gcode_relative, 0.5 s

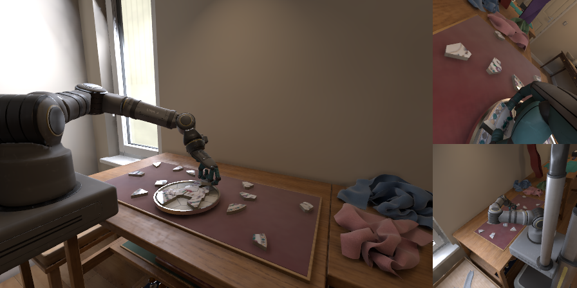R 427 -203 822, 2 2 -100, -29 -96 -3, 19, tips 13 17 91, 14 60 92, 5 37 53. Base. Camera -101 -534 1096, 85 49 -22, 50 -87 1

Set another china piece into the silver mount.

G91 G1 X-3.1 Y0.6 Z-8.6 A0.0 B0.0 C0.0 S3.6
